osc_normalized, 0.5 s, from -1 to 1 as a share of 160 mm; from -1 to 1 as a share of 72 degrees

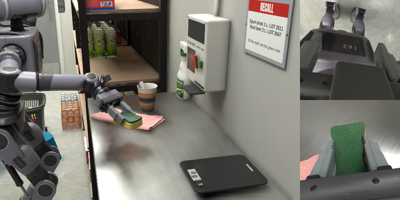R 495 -658 83, 56 -69 -46, -77 -64 1, 47. L 279 -24 415, 0 0 -100, 0 -100 0, 94. Camera 346 -1802 562, 19 92 -34, 98 -21 -1

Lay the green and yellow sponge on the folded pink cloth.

[0.122, 0.688, -0.016, 0.003, 0.002, 0.149, 0.05, 0.000, 0.000, 0.000, 0.000, 0.000, 0.000, -1.00]
